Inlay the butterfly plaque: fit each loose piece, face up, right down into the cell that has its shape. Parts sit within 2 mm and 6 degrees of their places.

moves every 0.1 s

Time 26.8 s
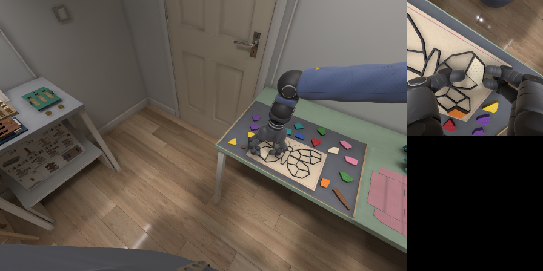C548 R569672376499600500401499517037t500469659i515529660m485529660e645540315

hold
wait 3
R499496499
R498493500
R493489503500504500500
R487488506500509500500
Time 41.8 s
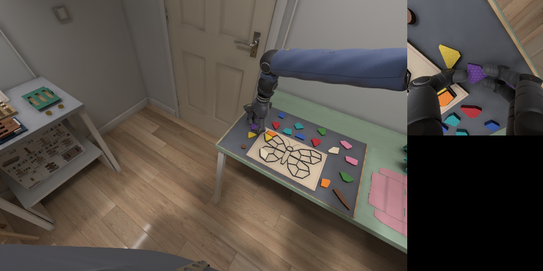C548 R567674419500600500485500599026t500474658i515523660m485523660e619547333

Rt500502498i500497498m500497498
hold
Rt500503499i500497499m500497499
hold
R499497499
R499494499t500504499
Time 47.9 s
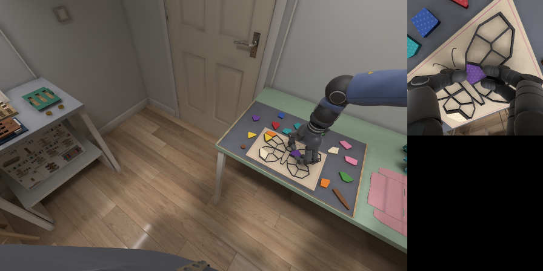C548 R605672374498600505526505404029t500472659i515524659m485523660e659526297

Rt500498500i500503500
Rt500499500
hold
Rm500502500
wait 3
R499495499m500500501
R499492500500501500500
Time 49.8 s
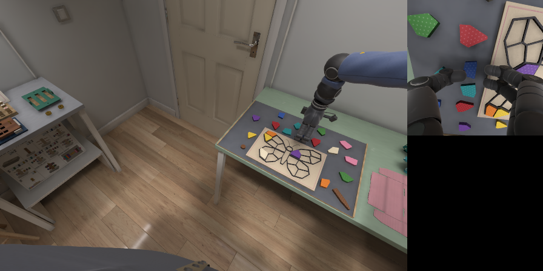C548 R619669401499600500446500416033t500471659i515527660m485527660e651535307

R504503509500508499500
R501501504500504499500
R500499501501502500500
hold
hold
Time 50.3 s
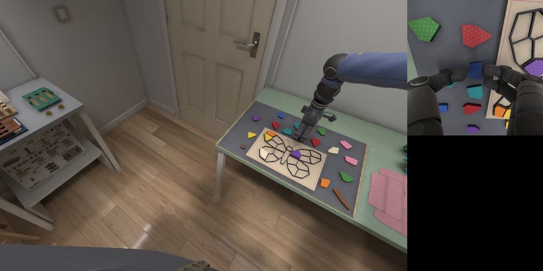C548 R620670403499600500441500420033t500472659i515527660m485527660e650537309

hold
hold
R498500500
R498502500500500499500
R498503500
R498504499
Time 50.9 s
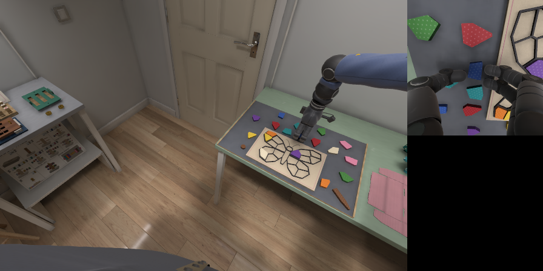C548 R619672403500600500441500420033t500472659i515527660m485527660e650538309

R499504499
R499504499
R499503500
R498502500
R498501499
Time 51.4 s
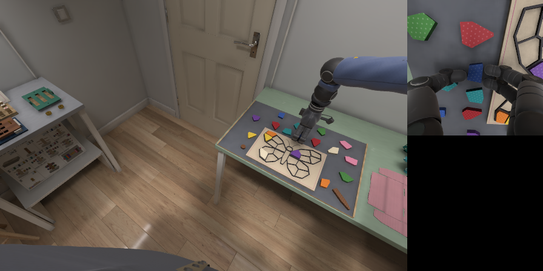C548 R619674403500600500441500420033t500472659i515527660m485527660e650540310

hold
hold
Rt500504500i500496500m500497500
Rt500505500i500495500m500495500
Ri500495500
R499498500t500503500i500495500m500495500
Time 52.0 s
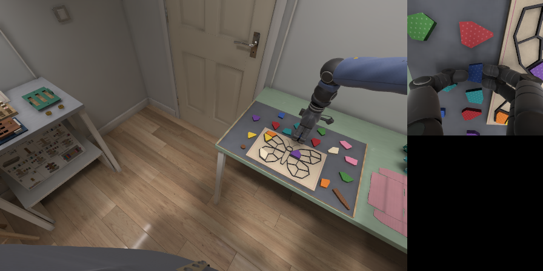C548 R619674403500600500441500420025t500476659i515523660m485523660e650540310

Rt500498500i500499500m500495500
Rt500499499i500499499m500500499
Rt500501498i500499498m500500499
Ri500498499
Rt500504499i500497499m500497500
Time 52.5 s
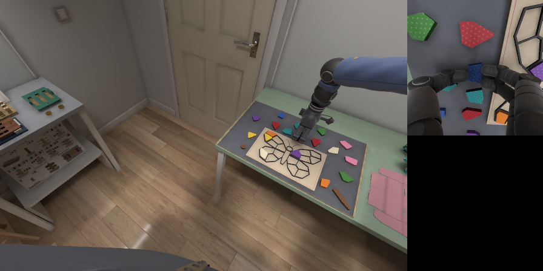C548 R619674403500600500441500420024t500475658i515521659m485522659e650540310

hold
hold
Ri500497500m500497499
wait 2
R499497499
R498494499
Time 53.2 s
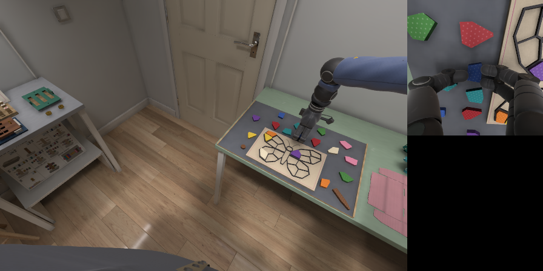C548 R619674403500600500441500420023t500475659i515520660m485521660e650540310

R493490498500501500500e497494502
R486487495500502500500e497493502
R475485492500505500500
R465485488500508500500
R455488485500509500500
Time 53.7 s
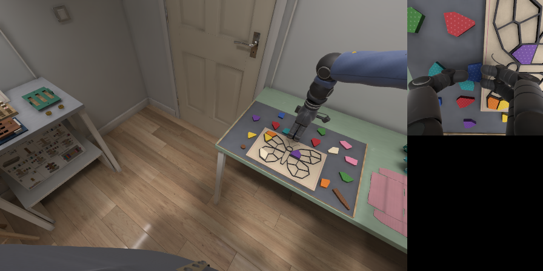C548 R609668400500600501435501424023t500475659i515520660m485521660e650536309

R450493483499510500500
R452498484499510500500
R457502486499509500500e489506511
R467504488499507500500
R477504492500504500500
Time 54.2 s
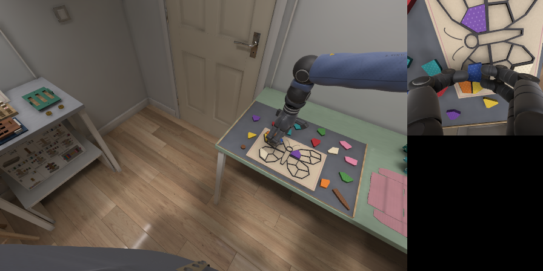C548 R587668392501600500423501436023t500475659i515520660m485521660e645538314

R486503495500502500500
R492501497
R496499498500501501500
hold
hold
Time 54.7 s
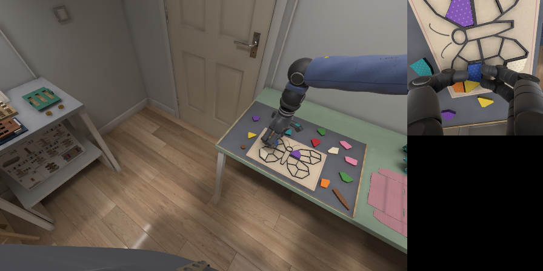C548 R583669391500600500421501439023t500475659i515520660m485521660e645539314

R499499500
hold
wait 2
R499499500499500500500
R498501500498500501500
R498503500498500501500
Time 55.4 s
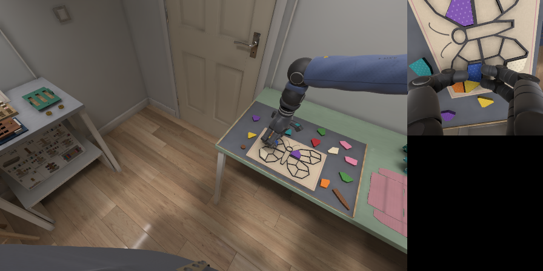C548 R582669391500600499421499438023t500475659i515520660m485521660e644540315

R498504500
R499503500
R499501499
R499500499
R499501499
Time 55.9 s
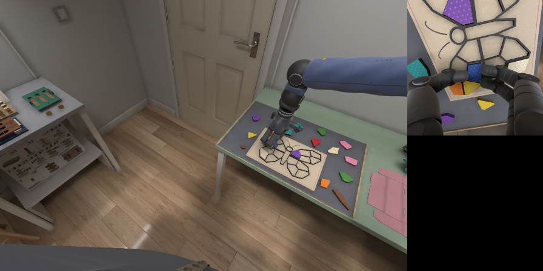C548 R582671391499600498421498438023t500475659i515520660m485521660e644541315

R499501500
R498501500
hold
hold
R499500499
Rt500501500i500499500m500499500
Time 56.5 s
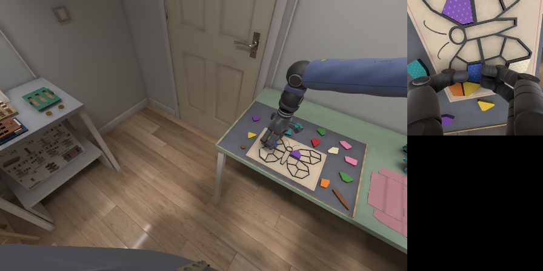C548 R582672391499600498421498438023t500475659i515520660m485521660e644542316

Rt500499500i500501500m500501500
Rt500498500i500502500m500502500
Rt500496500i500504500m500504500
Rt500497500
Rt500499500i500504500
Ri500502500
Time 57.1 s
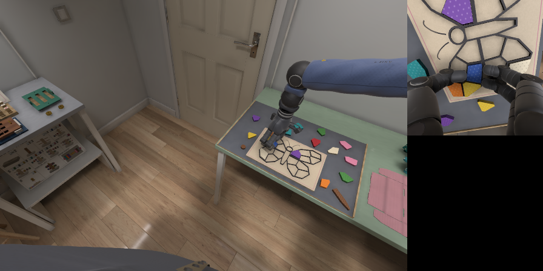C548 R582672391499600498421498438030t500472659i515525660m485525660e644542315

Rt500501500
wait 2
R499496500
R498492500
R493489499500502500500
R486488498500504500500
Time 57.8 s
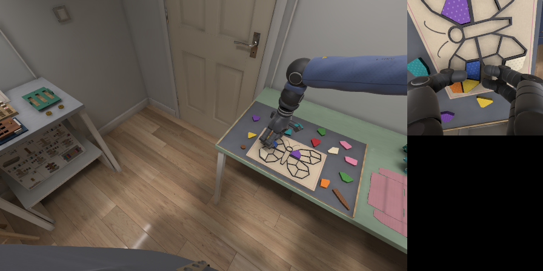C548 R580669391499600498420498440029t500473659i515525660m485525660e644540315

R476490497500507499500
R466493497500511499500
R457497496501514500500e483507514
R453500494501515500500e481508515
R456502494501514500500e479509516
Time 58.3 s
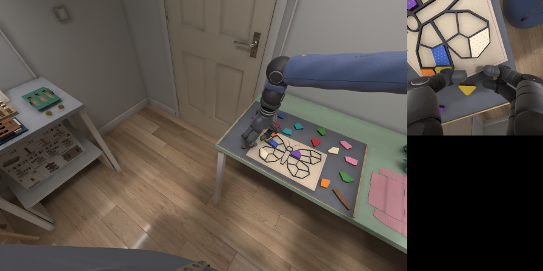C548 R560667389500600499408500460029t500473659i515525660m485525660e636541322

R462504495500512500500e481512514
R471504497500509500500e485510511
R479506497500506500500e486502509
R487502499501504500500e488492507
R492502498e493494504
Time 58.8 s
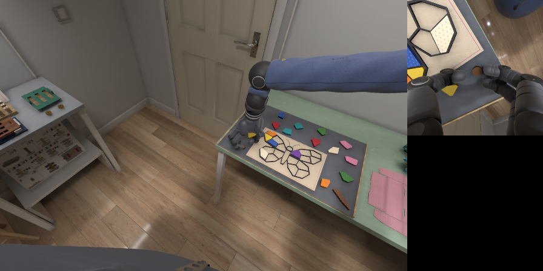C548 R549670388500600500404500473029t500473659i515525660m485525660e628543327

Re498495501
hold
hold
hold
hold
R499500500t500501500i500499500
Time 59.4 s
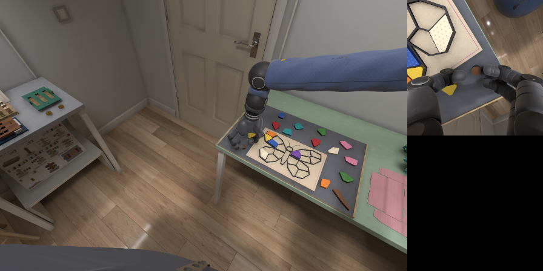C548 R548670388500600500404500473029t500473659i515525660m485525660e627541328

R499503500500501500500t500503499i500498499m500498499
R499505500t500504500i500497500m500497500
R499505499t500501500i500499500m500499500
R499504499t500501500i500498500m500498500
R499503500i500499500m500499500
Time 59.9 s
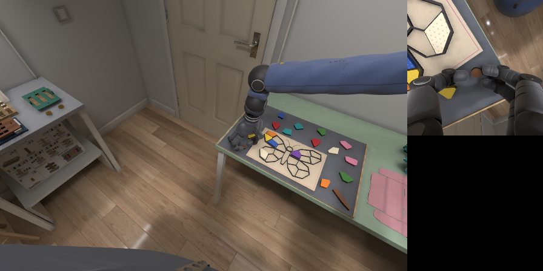C548 R548673388500600500404500474024t500476658i515522660m485523660e627543328

R499503500t500502499i500498499m500498499
R498502500t500499500i500499500m500500501
R498501499t500501500i500498500m500499500
Rt500500501i500500501m500500501
Rt500502499i500499499m500498499
Rt500501500i500499500m500499500
Rt500502499i500498499m500498499
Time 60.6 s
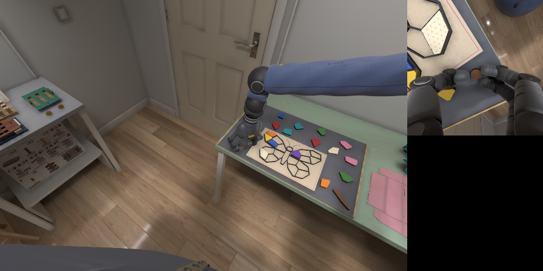C548 R548675388500600500404500473020t500478658i515520660m485521660e627544328

Rt500504501i500496501m500496501
Rt500504501i500496501
Rt500504501i500496501m500496501
Rt500504500i500495500m500495500
Rt500499500i500499500m500494500
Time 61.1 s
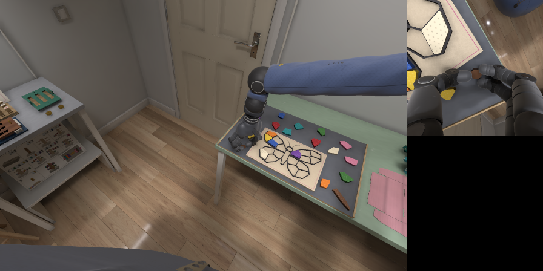C548 R548674388500600500404500473011t500482659i515516661m485515661e627544328

R499499500m500498500
Rt500502498i500497498m500499498
hold
hold
Rt500503499
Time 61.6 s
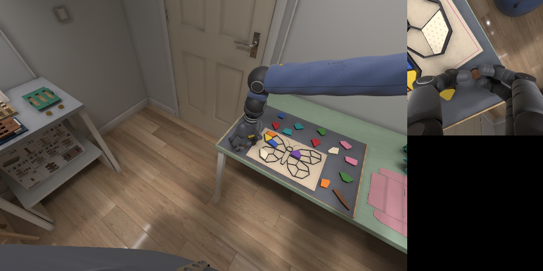C548 R548674388500600500404500474011t500482658i515516661m485514660e627544328

Rm500499500
hold
hold
R499496499i500496498m500498499
R500493499
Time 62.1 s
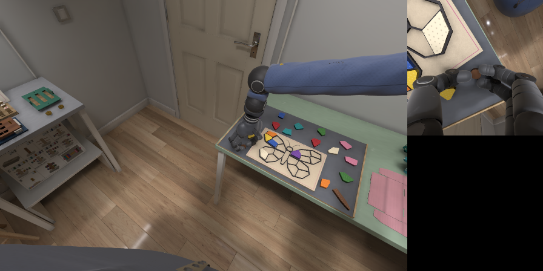C548 R548674388500600500404500473011t500482658i515516661m485514660e627544328

R506489499500502499500
R514487499500503500500
R526486498499504500500
R538487496499506500500e525490482
R547489495499508500500
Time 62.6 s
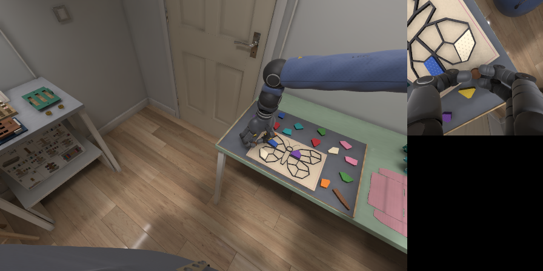C548 R563667386500600500402500482011t500482658i515516661m485514660e635539322

R553492495499509500500
R555496495499510500500
R555499495500510500500e532501472
R549502495500509500500e527501475
R543503496499507500500e522503479
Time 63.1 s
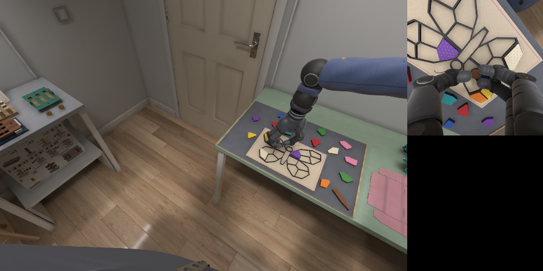C548 R591667384498600499400498499011t500482658i515516661m485514660e652538307

R532504496499505500500e514505486
R522504498500504499500
R512503499
R506501499500501499500
hold
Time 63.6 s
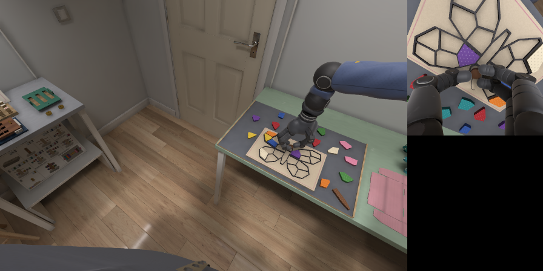C548 R600669383499600498400499504011t500482658i515516661m485514660e657540302

hold
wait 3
R499499499
R499501499501500499500
R498503499502500499500
R498503499
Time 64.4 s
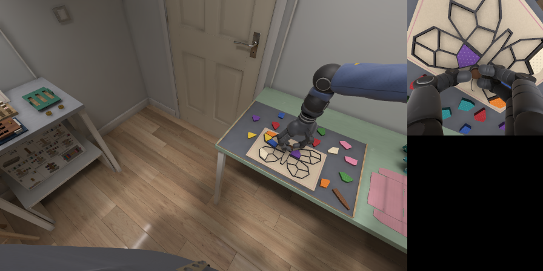C548 R600670383500600500400500504011t500482658i515516661m485514660e657540302

R499502500
R499502500
hold
R499500499
R499500499
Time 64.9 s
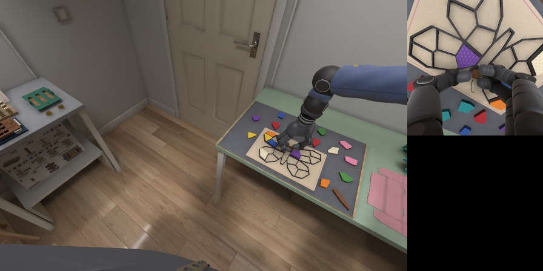C548 R600672383500600500400500504010t500482658i515516661m485514660e657541302

R499501499
hold
hold
R499499500
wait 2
Rt500501500i500498499m500499500
Rt500500499i500499500m500499500
Rt500498500i500502500m500502500
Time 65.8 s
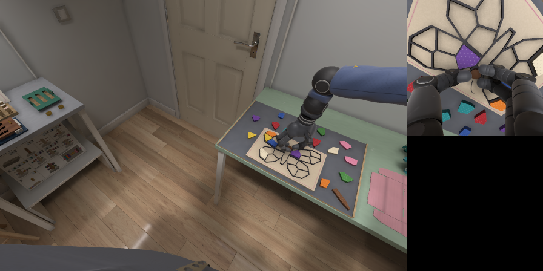C548 R600672383500600500400500504011t500482658i515516661m485514660e657542302

Rt500497500i500503500m500503500
hold
Rt500499500i500503500m500503500
hold
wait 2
R499496500
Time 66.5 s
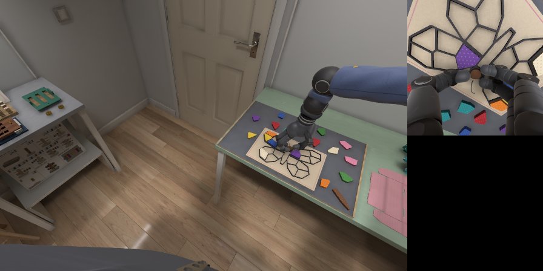C548 R600672383500600500400500504017t500479658i515520661m485518660e657542302

R498493500500501500500
R496489504500505500500
R493487509500511500500i500499500
R489489518500521500500
R484494526499530500500e482508520
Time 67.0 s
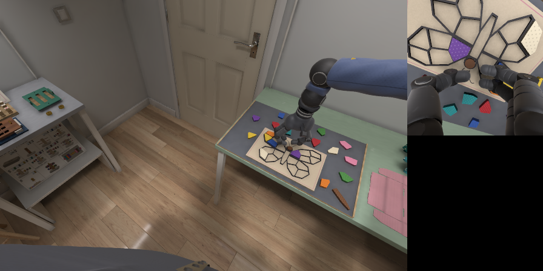C548 R597667389499600500404499528017t500479658i515519660m485519660e655541305

R480497533499536500500e475510526
R478498537500541499500e468503530
R477499538500543499500e466504530
R477497538501543500500e464501529
R477499537501543500500e464503527
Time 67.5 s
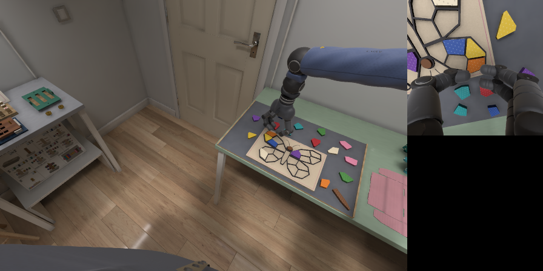C548 R586667409500600499452501588017t500479658i515519660m485519660e638543320

R478498538501543500500e463508526
R478500537500543500500e461509526
R478500537501543499500e459512525
R479501534501539499500e461517522
R482505528501533500500e467521518
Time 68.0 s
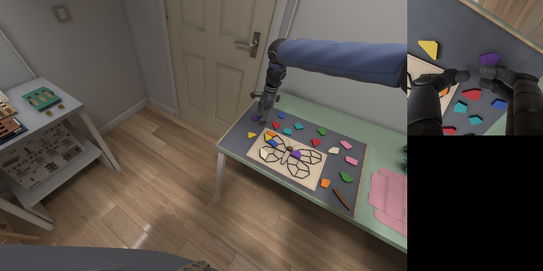C548 R575668429500600499528501596017t500479658i515519660m485519660e617547333

R487503522501525500500
R491504514501518499500
R494504508501511499500
R496501504501505500500
hold
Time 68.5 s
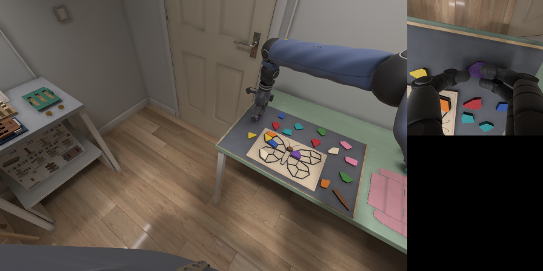C548 R572670435500600500551500586017t500479658i515519660m485519660e608554338

hold
hold
R499499500
hold
hold
hold
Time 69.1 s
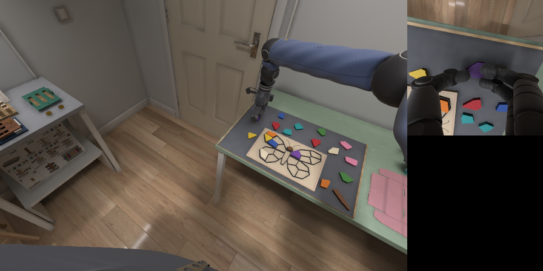C548 R572671436500600500550500586017t500479658i515519660m485519660e608554338

R499500499t500492500i500509499m500509500
R499502500t500485502i500515500m500515500
R499504500i500513500
R498505500
R498504500
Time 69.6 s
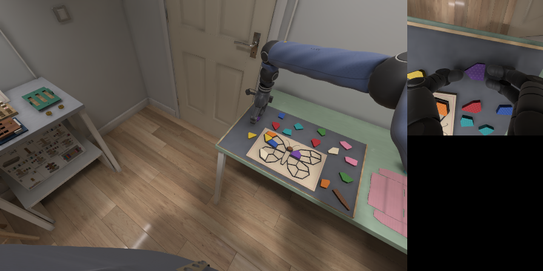C548 R572673436500600500550500586046t500465660i515533660m485533660e608555338

R499503500t500500499
R499503499
R499502499
R499501499
hold
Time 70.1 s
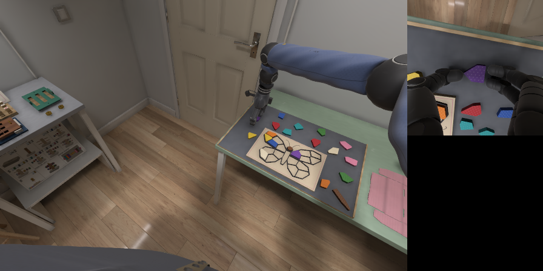C548 R572675436500600500550500586046t500465659i515533660m485533660e607557338

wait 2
Rt500504500i500495500m500495500
hold
Rt500504500i500495500m500495500
Rt500505500i500495500m500495500
Rt500501499i500499499m500499500
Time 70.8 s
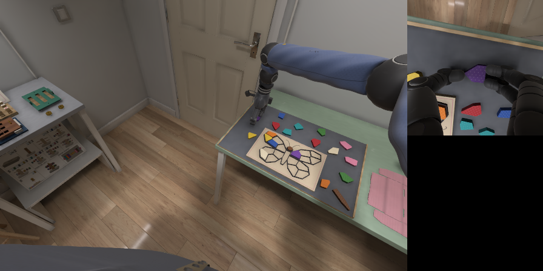C548 R572675436500600500550500586038t500469660i515529661m485529660e607557338

Rt500502498i500498499m500499499
Rt500503498m500498499
Ri500497499m500497499
hold
R499498499t500503499
R499495499
R500492498500498499500
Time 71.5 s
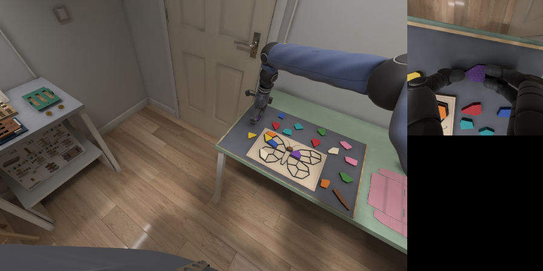C548 R572674436500600500550500586036t500469659i515528660m485527660e608556338

R501489496500493499500
R502486492500486500500t500504498i500497499m500497499
R504485486500477500500e513484495
R506486481500468500500e517481492
R508489477500461500500e519479490
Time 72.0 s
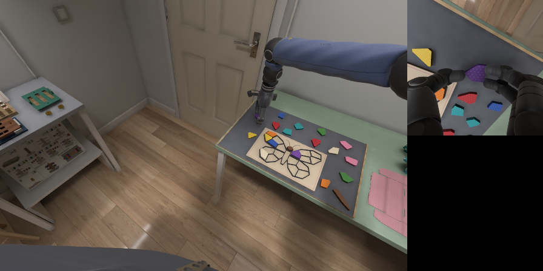C548 R574667430501600501518499598036t500469658i515528660m485528660e615547335

R508493476499458500500e518481490
R509496475499457500500e515482491
R509498475499456500500e515481490
R509499475499456500500e515482489
R509498475500457500500e514481489
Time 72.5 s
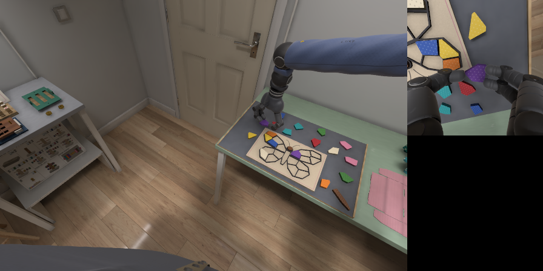C548 R580666417500600500439500579036t500469658i515528660m485528660e625535328

R509498475499457500500e511481490
R509499475499456500500e509482491
R509498475499456500500e508481491
R509498474499457500500e507480491
R509498474500456500500e506480491
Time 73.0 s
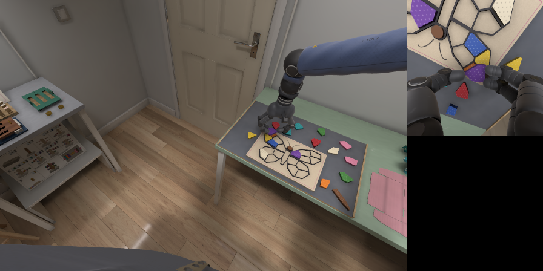C548 R585666403500600499400500509036t500469658i515528660m485528660e631523322

R509499475500456500500e505480491
R509500475500456499500e503482492
R509500476500458499500e507489491
R508501478499463500500e517505489
R507503481499469500500e524519488
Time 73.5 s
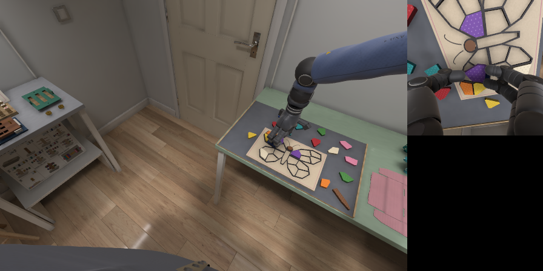C548 R590666390501600500424500435036t500469658i515528660m485528660e637515316

R505505486499477500500e522524490
R503504491500485500500e514519494
R500502495500491499500e506511498
R499500497500496499500
hold
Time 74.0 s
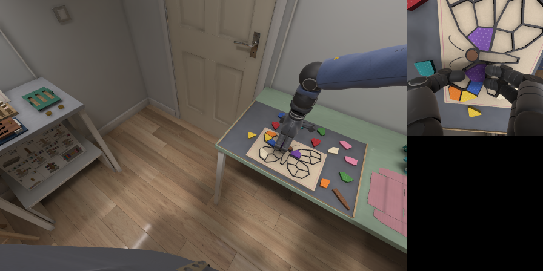C548 R592669385501600500445500417036t500469658i515528660m485528660e643521312

hold
R499499500500500500500
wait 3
R499500499499500501500
R500502499498500502500
R500503500
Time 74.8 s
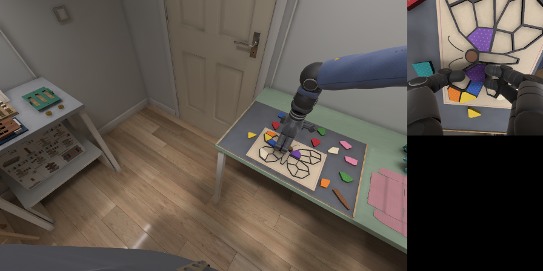C548 R592670385499600498445498417036t500469658i515528660m485528660e643522312

R499503500
R498502499
R499501499500500500500
hold
R499500500
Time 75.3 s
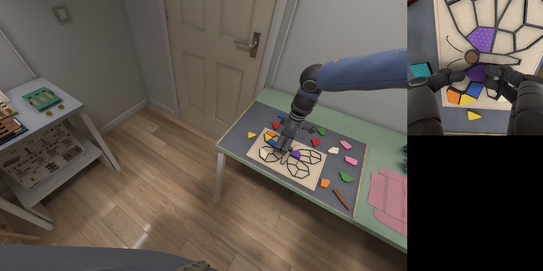C548 R592671385499600498445497417036t500469658i515528660m485528660e643524312

R499501500
R499502499
R499498500
hold
hold
